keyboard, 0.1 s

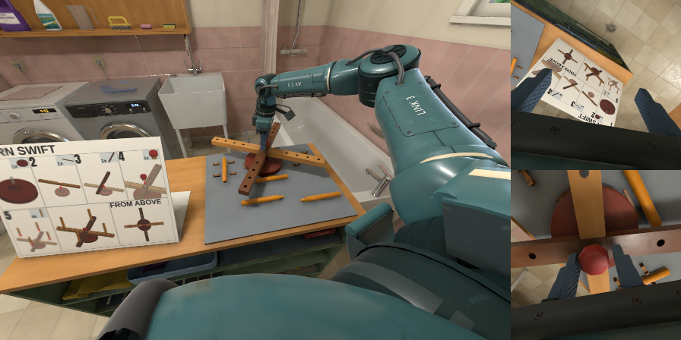R 35 379 553, -1 100 0, -21 0 -98, 42. L -351 4 93, 0 100 0, -87 0 -49, 110. Base. Head -29 43. Camera 495, 0 69 73, 100 0 0

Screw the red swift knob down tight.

R> q12 z6
